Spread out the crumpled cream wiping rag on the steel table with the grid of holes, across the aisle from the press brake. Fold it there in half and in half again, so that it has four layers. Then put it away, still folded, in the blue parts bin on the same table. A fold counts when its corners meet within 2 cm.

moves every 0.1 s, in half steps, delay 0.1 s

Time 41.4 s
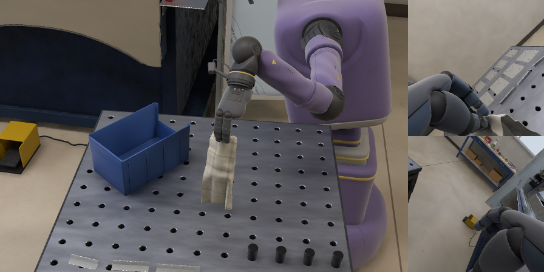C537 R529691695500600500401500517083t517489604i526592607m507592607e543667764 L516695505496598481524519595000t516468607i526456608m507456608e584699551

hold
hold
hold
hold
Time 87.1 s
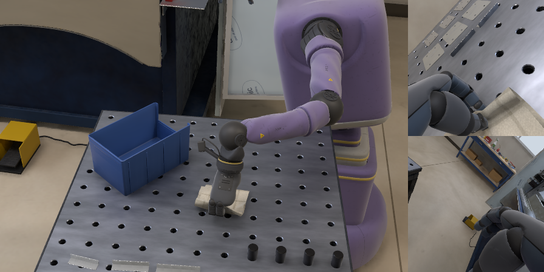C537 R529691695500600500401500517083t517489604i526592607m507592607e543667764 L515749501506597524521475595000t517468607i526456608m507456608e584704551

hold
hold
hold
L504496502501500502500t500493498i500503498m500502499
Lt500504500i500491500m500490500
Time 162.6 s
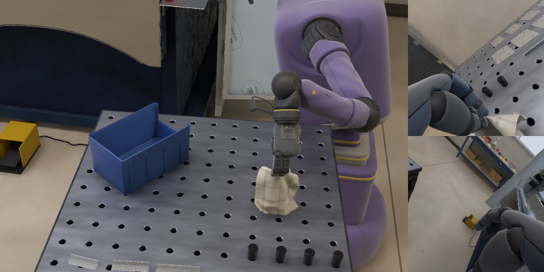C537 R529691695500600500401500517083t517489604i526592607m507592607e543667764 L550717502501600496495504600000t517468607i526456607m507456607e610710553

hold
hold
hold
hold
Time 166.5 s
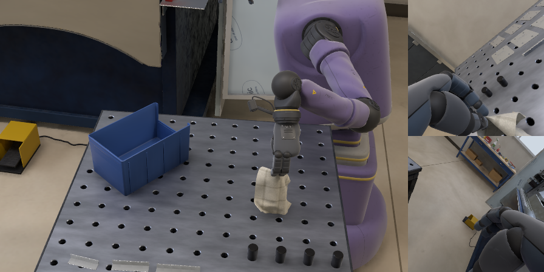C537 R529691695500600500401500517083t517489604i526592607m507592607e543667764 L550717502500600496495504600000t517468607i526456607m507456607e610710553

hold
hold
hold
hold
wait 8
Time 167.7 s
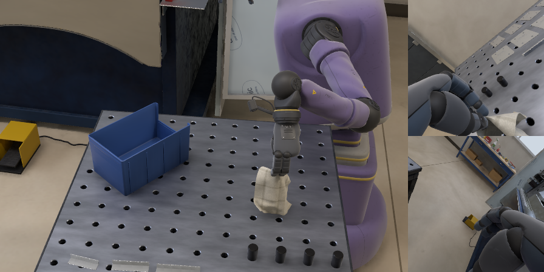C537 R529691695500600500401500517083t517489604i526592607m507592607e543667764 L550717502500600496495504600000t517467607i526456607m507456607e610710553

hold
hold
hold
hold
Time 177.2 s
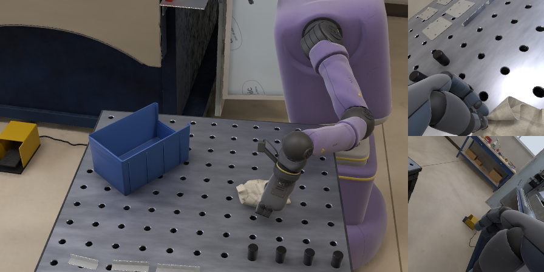C537 R529691695500600500401500517083t517489604i526592607m507592607e543667764 L545748504496590543534460585000t517467607i526456607m507456607e608718555

Lt500514499i500484500m500487500
Li500487500m500488500
Lm500493500
hold
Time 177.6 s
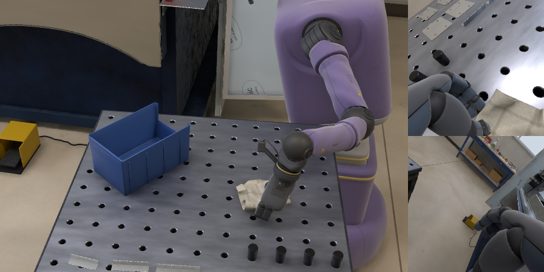C537 R529691695500600500401500517083t517489604i526592607m507592607e543667764 L545748504496590543534460585020t517478606i526442607m507442607e608718555

hold
hold
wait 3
L502484499
L502462496
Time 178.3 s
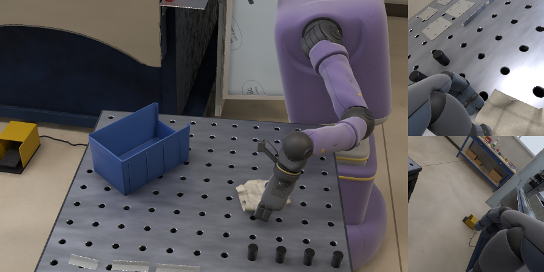C537 R529691695500600500401500517083t517489604i526592607m507592607e543667764 L545748504496590543534460585027t517481606i526439607m507439607e608718555

L507446496497504500500
L517442501494510500500
L526444507492518499500
L535446510489524499500e520488502
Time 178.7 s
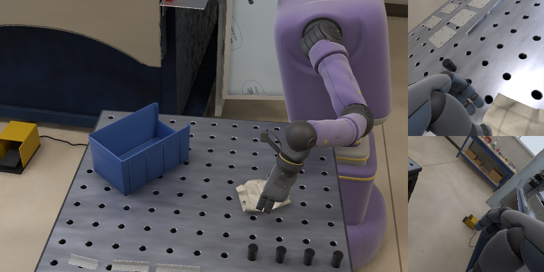C537 R529691695500600500401500517083t517489604i526592607m507592607e543667764 L546739503498591542537462585027t517481606i526439607m507439607e607715554

L540448513487528500500e527490504
L541448515487530500500
L538448515487530500500
L538448515487528500500
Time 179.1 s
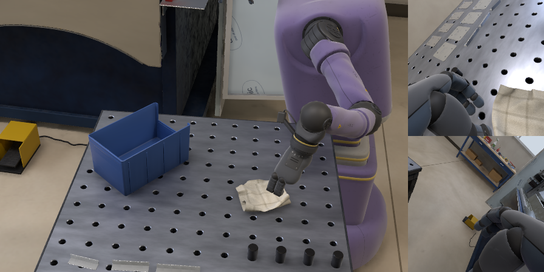C537 R530691695500600500401500517083t517489604i526592607m507592607e543667764 L554728505506594533553469579027t517481606i526439607m507439607e612713554

L540450513486528499500
L540448513486528499500
L541448515487528500500
L541450515487528500500
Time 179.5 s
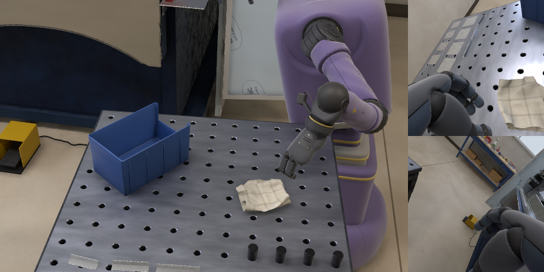C537 R529691695500600500401500517083t517489604i526592607m507592607e543667764 L563717507512597521569477568027t517481606i526439607m507439607e616712555

L533458511489524499500
L518476506
hold
hold
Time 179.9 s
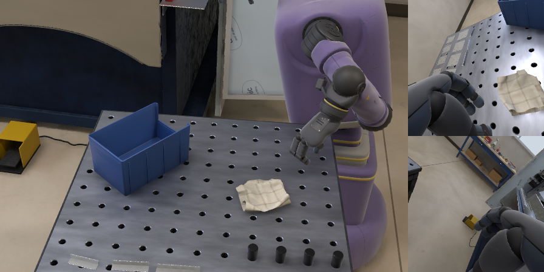C537 R530691695500600500401500517083t517489604i526592607m507592607e543667764 L569709509515598511579481558027t517481606i526439607m507439607e618711556

L501498502500500500500
hold
R504496502 L501498502
R504490502 Le506492500
R504482502e506488500 Le511488501
R504476502e508482501 Le511490501
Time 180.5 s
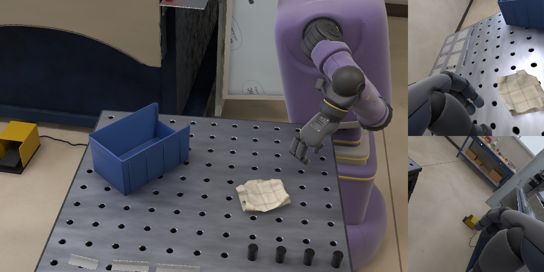C537 R530691695500600500401500517083t517489604i526592607m507592607e543667764 L569709509516598512579481558027t517481606i526439607m507439607e619710556

R504470502e508478501 Le511488501
R504468502e510476499 Le513486503
R501464502e510476499 Le513484503
R501458502500500503500e512472498 Le515482503
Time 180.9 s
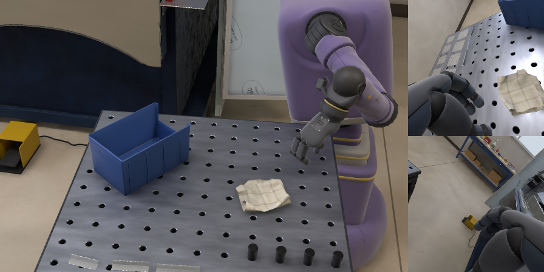C537 R530685695500600500401500517083t517489604i526592607m507592607e546662764 L569709509516598512579480558027t517481606i526439607m507439607e622707556

R504458502e512470498 Le515480503
R503460503500500500500e513468500 Le515480503
R501462502e510472499 Le513482503
R501464502e509476498 Le510482502
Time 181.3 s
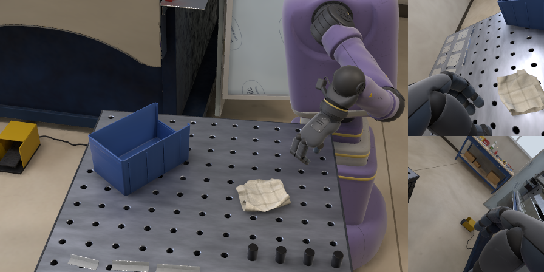C537 R530676695499600500402499517083t517489604i526592607m507592607e548655764 L569709509516598512579481558027t517481606i526439607m507439607e625703557

R501466502e509474498 L501496502e511480504
R501472502e507478499 Le510482502
R501480502e504486499 L503496503e506486500
R500486503 Le503492500
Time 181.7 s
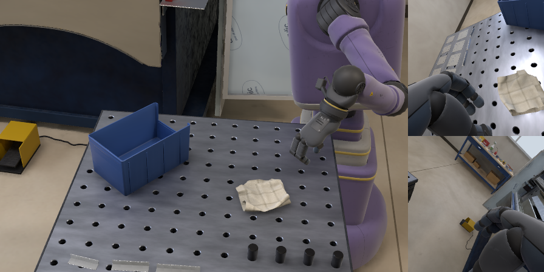C537 R530669695499600500401499517083t517489604i526592607m507592607e550649763 L569709509516598511579481558027t517481606i526439607m507439607e628699558

hold
hold
hold
hold
E457500
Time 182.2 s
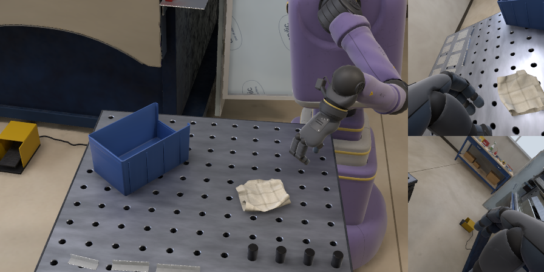C537 R529668695499600500402499517083t517489604i526592607m507592607e551648763 L569710509516598511579481558027t517481606i526439607m507439607e629698558

hold
hold
hold
hold
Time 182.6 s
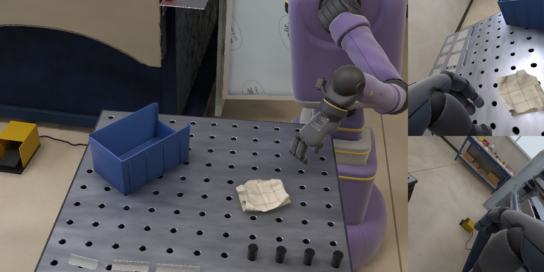C537 R529668695499600500402499517083t517489604i526592607m507592607e551648763 L569709509516598511579481558027t517481606i526439607m507439607e629698558

hold
L479526511498514506500t500506500i500493500m500493500
L456558520495528512500
L448570523497534513500
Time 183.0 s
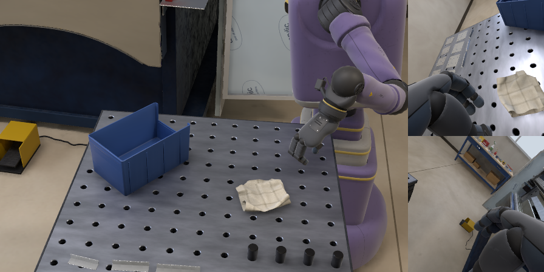C537 R530667695499600500402499517083t517489604i526592607m507592607e551648763 L567712510515598510582482554029t517482606i526438607m507438607e629700558

L448570523495534514500t500503500
L449570522495532514500
R503498503 L449570522494532513500
L453568520494532513500
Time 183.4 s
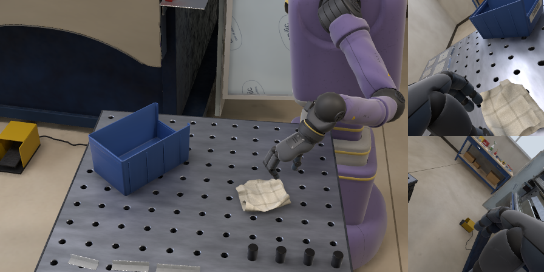C537 R529668695499600500401499517083t517489604i526592607m507592607e551648763 L555728514507600504594492532040t517487606i526432607m507432607e626708561

L460566518495528512500
L477562511498516509500
L492556506
L500544503500500500500
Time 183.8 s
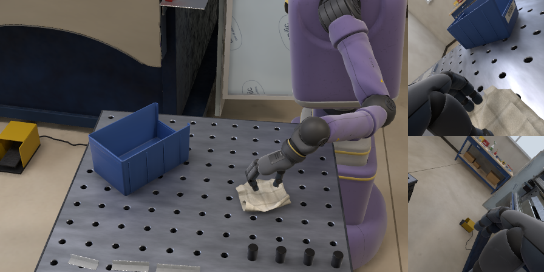C537 R529668695499600500401499517083t517489604i526592607m507592607e551648763 L546744518500600500599500513040t517487606i526432607m507432607e623714564

L502530501
L502514501
hold
hold
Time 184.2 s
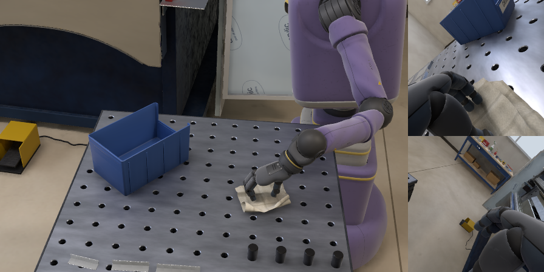C537 R530668695499600500402499517083t517489604i526592607m507592607e551648763 L545751518500600500599500513041t517488606i526432607m507432607e622717565

Lt500499500
L504500501500498500500
L503498503500488500500
L503498505500476500500
L503498508502468501500
L503498508502466501500
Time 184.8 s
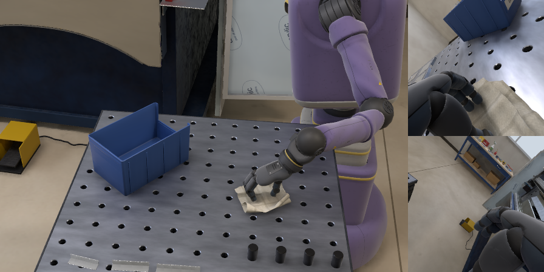C537 R529668695499600500402499517083t517489604i526592607m507592607e551648763 L545751518500600500598500521040t516487606i526432607m507432607e624718566

L503498508500466500500
L503498508500464500500
L503498508500464500500
L505498507500466500500
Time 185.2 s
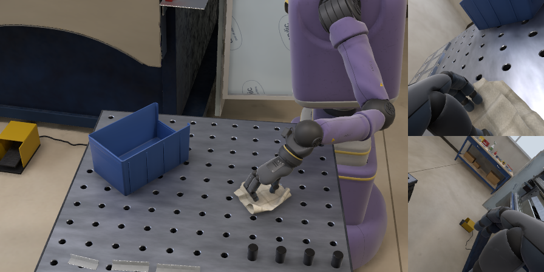C537 R529668695499600500401499517083t517489604i526592607m507592607e551648763 L545751520500600500589500546040t516487606i526432607m507432607e626721570

L505500507500466500500
L503500508500464500500
L503500508501466498500
L503500508501466498500t501500500
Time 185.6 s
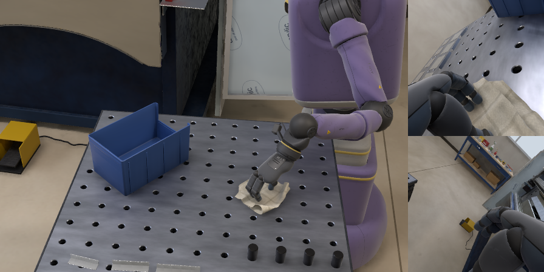C537 R529668695499600500402499517083t517489604i526592607m507592607e551648763 L546751521500600500574501568040t516487606i526432607m507432607e625724573

L503500508500466500500
L505500507500468500500
L503500505501480498500
L503500503501492498500
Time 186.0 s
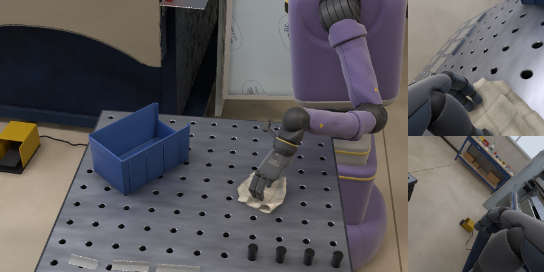C537 R529668695499600500402499517083t517489604i526592607m507592607e551648763 L546751522499600499555501584040t517487606i526432607m507432607e623728575

Lm500501500
hold
L503496503t500501500
L503474503m500501499
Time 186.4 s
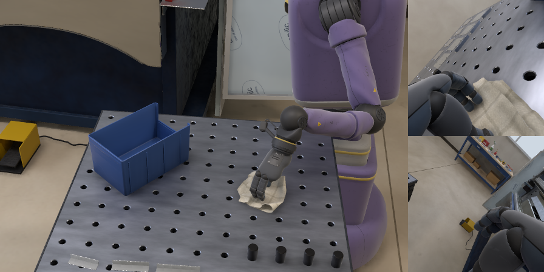C537 R529668695499600500402499517083t517489604i526592607m507592607e551648763 L546751522500600500551500586040t517487606i526432607m507432607e622728575

L504450498500502500500
L508448494500510500500e504476477
L513460488500516500500m500499500
L521476479500524500500m500499500
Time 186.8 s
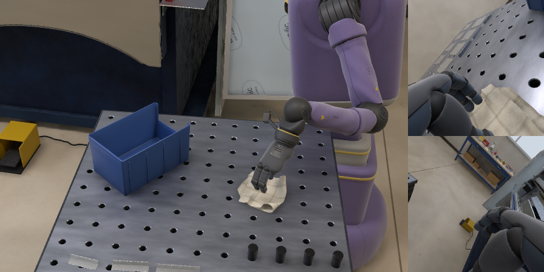C537 R529668695499600500401499517083t517489604i526592607m507592607e551648763 L547743521500600500555500583040t517488605i526433606m507433606e623725572

L525488471500532500500
L526492470499534502500
L526492470499534502500
L528492471500532500500
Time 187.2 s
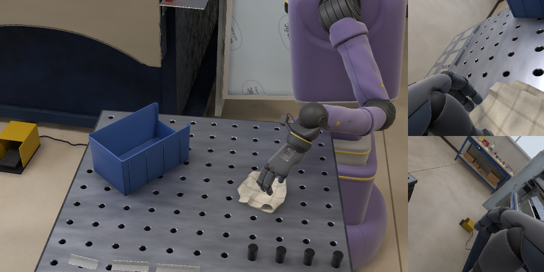C537 R529668695499600500402499517083t517489604i526592607m507592607e551648763 L552741515500600500573500568040t517488605i526432606m507432606e626721570

L526492470500532500500
L526492470499534502500
L526492470499534502500
L528492471499534502500
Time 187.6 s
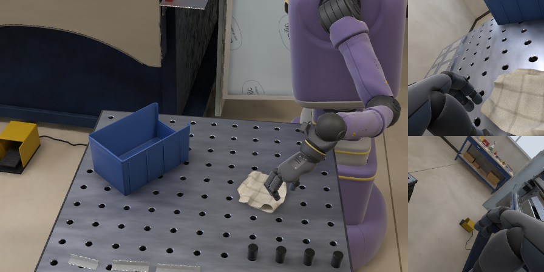C537 R529668695499600500401499517083t517489604i526592607m507592607e551648763 L557740508500600500588500548040t517488605i526432606m507432606e628717567

L528492471499534502500
L526494470500534500500
L526492470498532499500
L528492468497532500500
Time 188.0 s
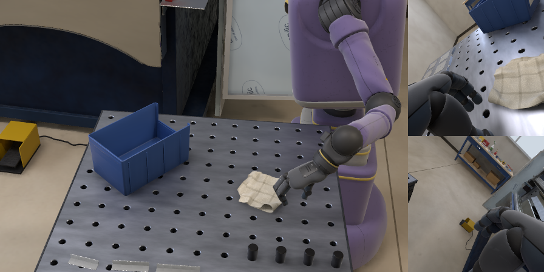C537 R529668695499600500402499517083t517489604i526592607m507592607e551648763 L563739502500600501597500524040t517488605i526432606m507432606e626712563

L528492468499534502500
L526492470499534502500
L524492473497532500500
L516496485498520499500
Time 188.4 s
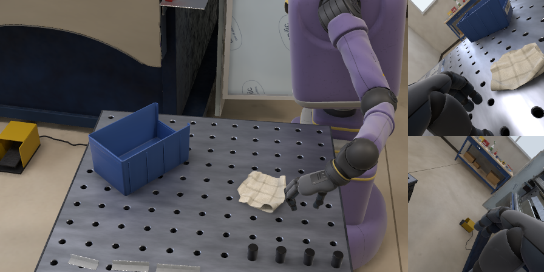C537 R529668695499600500401499517083t517489604i526592607m507592607e551648763 L569738495499600501600501498040t517488605i526432606m507432606e620704558

hold
L504496501
hold
hold
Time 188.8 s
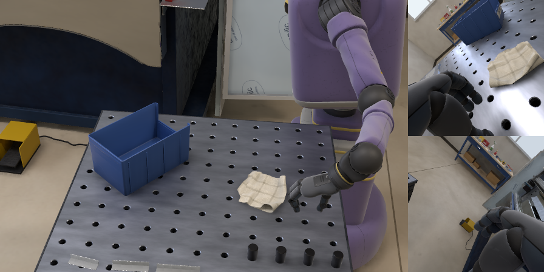C537 R529668695499600500401499517083t517489604i526592607m507592607e551648763 L570738493500600501600500492040t517488605i526432606m507432606e617701555

hold
hold
L503498503
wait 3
L487500533500514506500t500490500i500510500m500510500
L470504567501528508500t500496500i500503500m500501500
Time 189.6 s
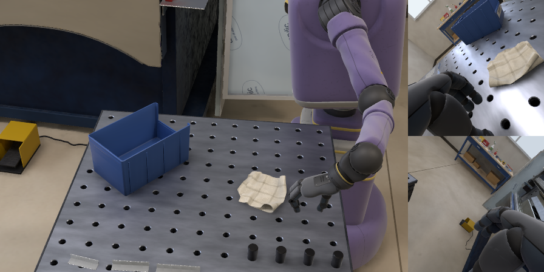C537 R529668695499600500402499517083t517489604i526592607m507592607e551648763 L569738494500600501600500491040t517487606i526432607m507432607e617701556

L465506582502534510500t500496500i500504500m500504500
L467506577502534510500t500496500i500505500m500505500e510528516
L469512569502530510500i500505500m500505500
L477520557502526507500t500496500i500504500m500504500
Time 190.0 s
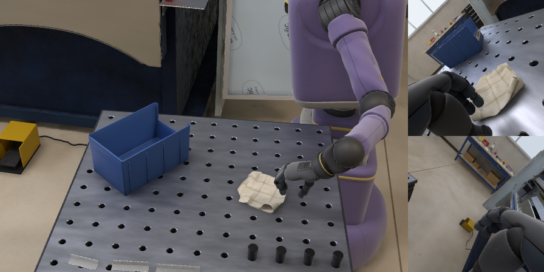C537 R529668695499600500401499517083t517489604i526592607m507592607e551648763 L561740511493600502594507467026t517481606i526440607m507440607e620709560

L487532536502516504500
L494544516t500495499i500504499m500502499
L499540504t500499500i500502500m500501500
L502528501t500496499i500503499m500502499
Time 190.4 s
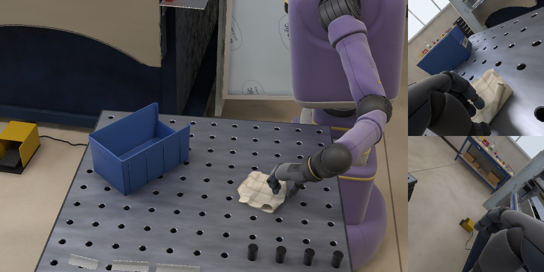C537 R529668695499600500402499517083t517489604i526592607m507592607e551648763 L558749517491600504590510458018t517477605i526443606m507443606e620713562

L504514501t500501500i500499500m500499500
hold
hold
Lt500503501
Lt500498501i500504500m500504500
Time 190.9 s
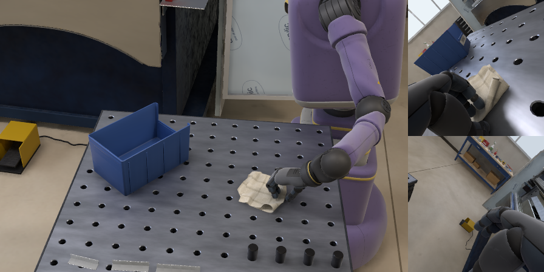C537 R529668695499600500402499517083t517489604i526592607m507592607e551648763 L558751517491600504590510458018t517475605i526443606m507443606e620715563

hold
Lt500497500i500504500m500504500
L502502501t500495500i500504500m500504500
Li500504501m500504501
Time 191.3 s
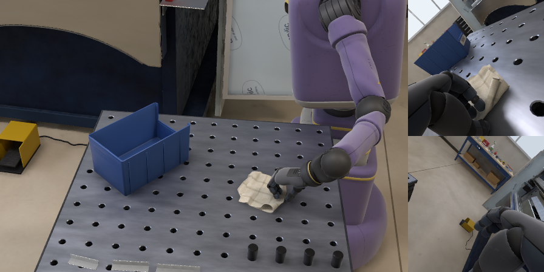C537 R530668695499600500402499517083t517489604i526592607m507592607e551648763 L558751517491600504590510458012t517474606i526447606m507447606e620715563

Lt500495500i500504500m500504500
Lt499495500i500505500m500505500
Lt499495500i500505500m500505500
Lt499495500i500505500m500505500
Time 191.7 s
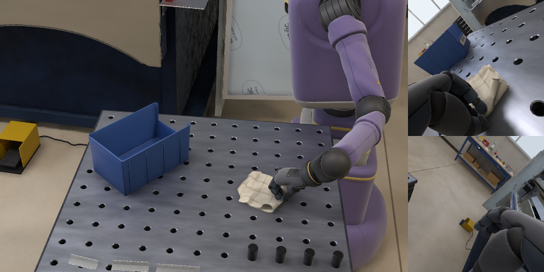C537 R529668695499600500401499517083t517489604i526592607m507592607e551648763 L558751517491600504590510458001t517469606i526452606m507452606e620715563

L502500501t500495500i500505500m500505500
Lt500494500i500505500m500505500
Li500504499m500504499
Lt500492497i500505497
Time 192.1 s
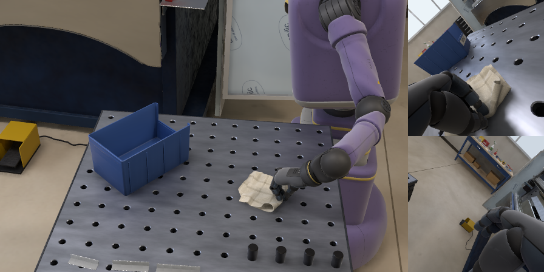C537 R529668695499600500402499517083t517489604i526592607m507592607e551648763 L558751517491600504590510458000t517467607i526455608m507455608e619714563

Lt500489496i500508496m500506497
hold
hold
hold
L500480503i500507497m500505498
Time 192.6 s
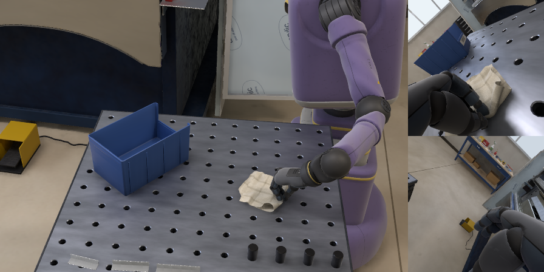C537 R529668695499600500402499517083t517489604i526592607m507592607e551648763 L558751517491600504590510458000t517467607i526455608m507455608e619715563

L496460505t500490497
L495446506
L496444507i500506497
L495438506498500499500
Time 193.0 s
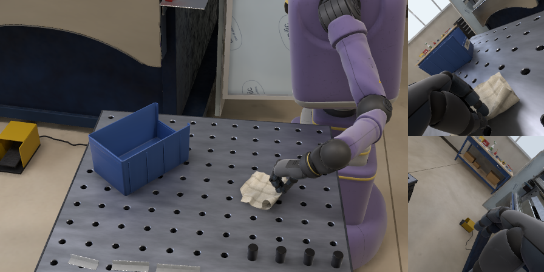C537 R529668695499600500402499517083t517489604i526592607m507592607e551648763 L557743518491600504590510459000t516467607i526456608m507456608e620713562

L492434506497502495500
L492430506497500492500
L493428508497500492500
L493426508497500492500
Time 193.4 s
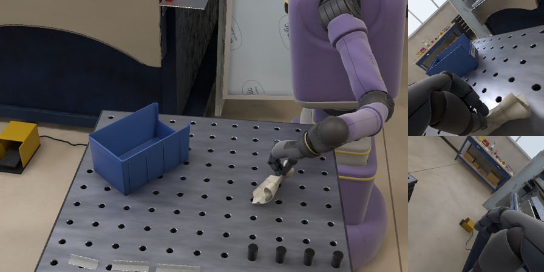C537 R529668695499600500402499517083t517489604i526592607m507592607e551648763 L555729518495600502591505458000t516467607i526456608m507456608e619708559

L495430506497500492500t501491497
L497454503
L500482503
Lm500504498
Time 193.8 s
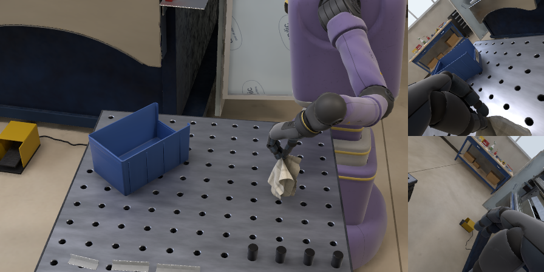C537 R529668695499600500402499517083t517489604i526592607m507592607e551648763 L553718519500600500591500458000t516467607i526456607m507456607e617702556

hold
hold
hold
hold
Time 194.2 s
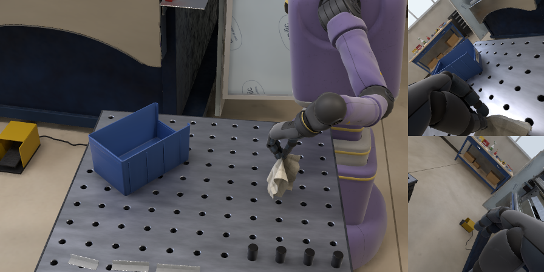C537 R529668695499600500402499517083t517489604i526592607m507592607e551648763 L553718519500600500591500458000t516467607i526456607m507456607e617702556

hold
hold
hold
hold
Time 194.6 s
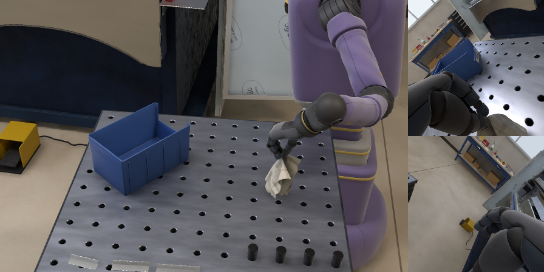C537 R529668695499600500402499517083t517489604i526592607m507592607e551648763 L553718519500600500591500458000t516467607i526456607m507456607e617702556

hold
hold
hold
hold
